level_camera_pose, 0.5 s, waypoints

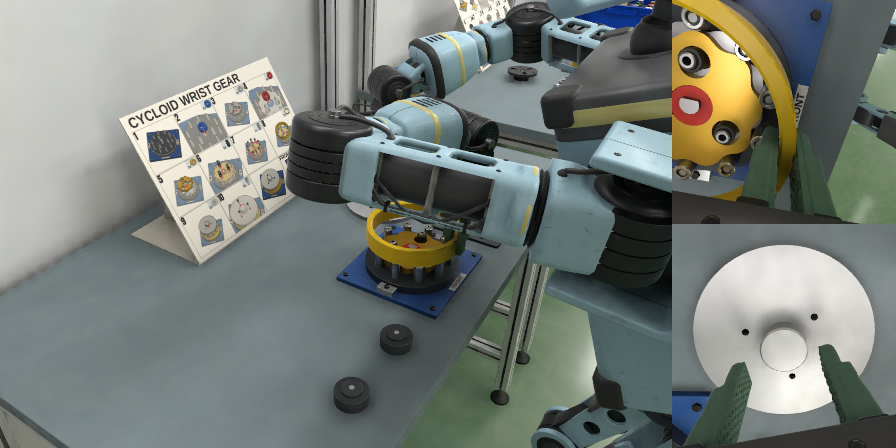R 104 627 1147, 0 100 0, 33 0 94, 54. L 204 601 860, 0 100 -1, 84 0 -54, 10. Base. Camera 688, 0 54 84, 100 0 0
R526657537500600500533500594054 L551650465500600499584500446010 B500500500

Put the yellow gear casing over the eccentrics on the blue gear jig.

L551653466499600501584501446000
